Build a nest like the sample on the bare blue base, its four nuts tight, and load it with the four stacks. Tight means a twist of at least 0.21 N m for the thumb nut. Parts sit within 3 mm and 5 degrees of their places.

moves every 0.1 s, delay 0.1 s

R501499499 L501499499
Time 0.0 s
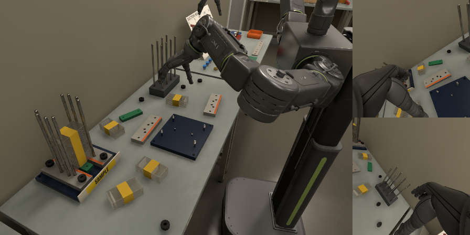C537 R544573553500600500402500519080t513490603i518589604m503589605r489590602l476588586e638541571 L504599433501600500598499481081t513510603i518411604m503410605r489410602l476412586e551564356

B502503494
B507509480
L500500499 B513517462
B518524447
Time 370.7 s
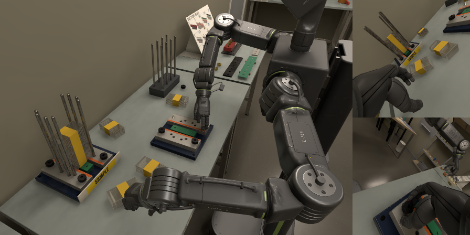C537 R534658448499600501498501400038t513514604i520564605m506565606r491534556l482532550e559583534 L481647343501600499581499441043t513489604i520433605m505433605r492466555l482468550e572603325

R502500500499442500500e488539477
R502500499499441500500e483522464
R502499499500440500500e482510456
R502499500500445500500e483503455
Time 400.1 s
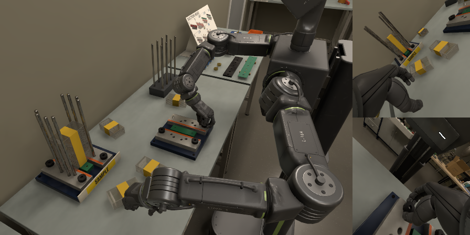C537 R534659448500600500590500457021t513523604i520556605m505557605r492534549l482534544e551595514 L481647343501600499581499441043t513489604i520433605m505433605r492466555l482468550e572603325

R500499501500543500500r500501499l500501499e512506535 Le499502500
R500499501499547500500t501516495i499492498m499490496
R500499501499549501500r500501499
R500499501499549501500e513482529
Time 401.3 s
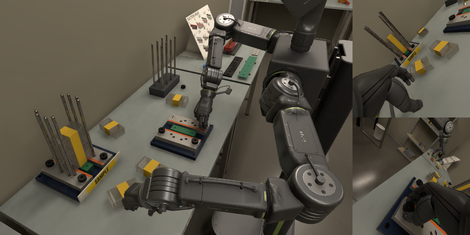C537 R534659448501600502453502412020t513524604i521556605m504556605r492536547l482535543e560584535 L481647343501600499581499441043t513489604i520433605m505433605r492466555l482468550e572603325

R499499501499549502500
R499499501500549501500e489520481
R499499501500549501500e484505471
R500499500500549501500e480485459
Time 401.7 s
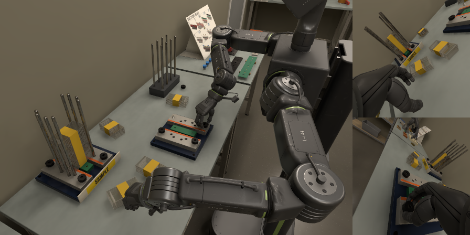C537 R534659448501600501412501452020t513523604i521556605m505556605r492536547l482535543e559596535 L481647343501600499581499441043t513489604i520433605m505433605r492466555l482468550e572603325

R500499500500548501500e479467449 Le500503500
R500499501501548500500i498492497m501494498e482446437
R500499501501546500500e488441432
R500499502502539500500e495450439
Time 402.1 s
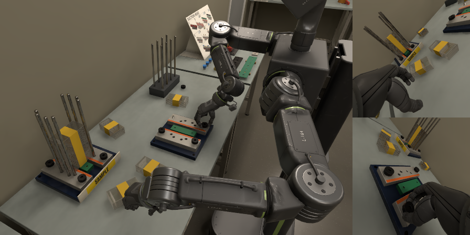C537 R534659448501600499400501507020t512522604i520555605m505555605r492536547l482535543e552588519 L481647343501600499581499441043t513489604i520433605m505433605r492466555l482468550e572603325

R500499502501530501500e500466454
R500499502501518500500e501482473
hold
Rt504518494
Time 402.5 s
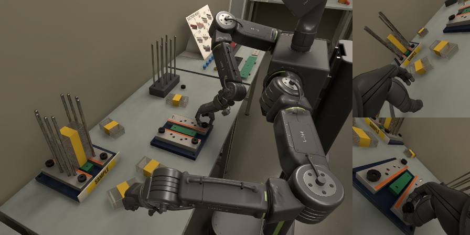C537 R534659448500600500408500539020t511522604i520555604m506555605r492536547l482535543e551574503 L481647343501600499581499441043t513489604i520433605m505433605r492466555l482468550e572603325

hold
hold
Rt502512497i499496499m500496499
Rt500503500i500499500m500499500
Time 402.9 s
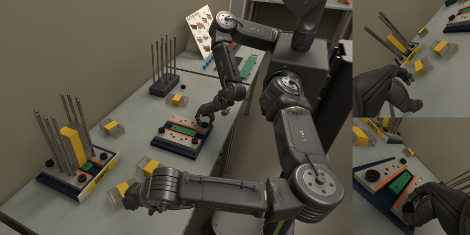C537 R534659448500600500408500540021t512521604i520555604m506555605r492536547l482535543e551574502 L481647343501600499581499441043t513489604i520433605m505433605r492466555l482468550e572603325

Rt500499500i500501500m500501500
Rt500499500i500502500m500502500
Rt500499500i500502500m500503500
Rt500499500i500503500m500503500
Rt500495499i500507500m500507500r500500501l500500501
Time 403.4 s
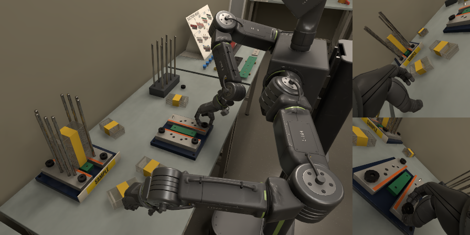C537 R534659448501600500408500540026t512518605i520556605m506557605r492536547l482535543e551574502 L481647343501600499581499441043t513489604i520433605m505433605r492466555l482468550e572603325

Rt501494499r500497503l501498502
Rt501496500i500505501m500505500r500498505l500499504
Rt501499500r500499503l500499503
Rr500500502
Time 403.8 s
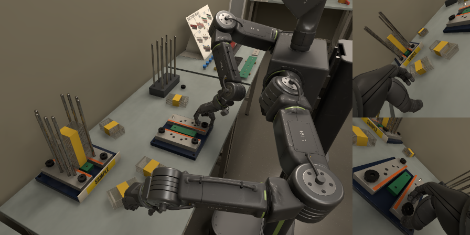C537 R534659448501600500408501540037t512513604i520563605m506564605r492534550l482533545e551574502 L481647343501600499581499441043t513489604i520433605m505433605r492466555l482468550e572603325

Rt500501500r500500502l500500501
R502499501500497500500l500500501
R502499501500488500500r500500502l500500501e500506512
R502500501500476500500r500500503l501500503e500515528
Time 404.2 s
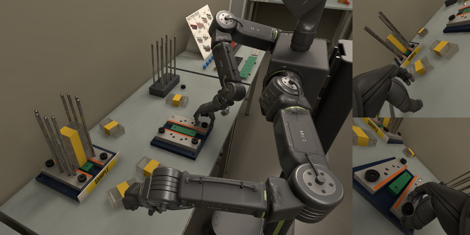C537 R534659448501600500408501538038t513514604i520564606m506565605r492534553l482533547e551573502 L481647343501600499581499441043t513489604i520433605m505433605r492466555l482468550e572603325

R501500501500461500500e503531549
R501500501499450500500e508530558
R501500501499444501500e513515554
R501499501499442501500e516496543
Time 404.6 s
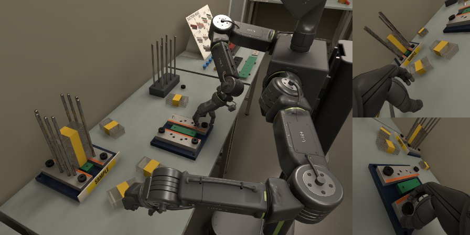C537 R534659448501600501400501493038t513514604i520564606m506565605r492534555l483533550e552581516 L481647343501600499581499441043t513489604i520433605m505433605r492466555l482468550e572603325

R502499500500441500500e517492537
R502498500500440500500e515490529
R502499501499440499500e512487518
R503499501498443499500e506463491
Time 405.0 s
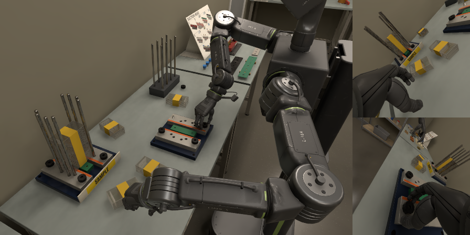C537 R534659448501600503429503430038t513514604i520564606m506565605r492534556l483533550e557580529 L481647343501600499581499441043t513489604i520433605m505433605r492466555l482468550e572603325

R499498499497456501500e502473487
R497497499497468502500i500501500e500508505
R497497500498475501500e501539521
R501499502499476500500e502552525
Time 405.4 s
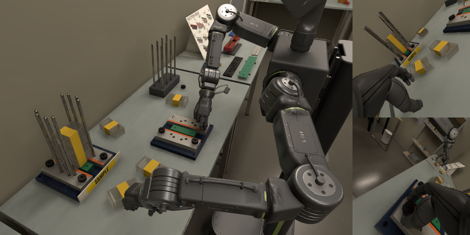C537 R534659447499600501473501404038t513514604i520565606m506565605r492534556l483533550e559573529 L481647343501600499581499441043t513489604i520433605m505433605r492466555l482468550e572603325

R502500502500472500500e501554515
R502499501500462500500e498552504
R502499500500451500500e493547490
R502499500499443500500e488536477
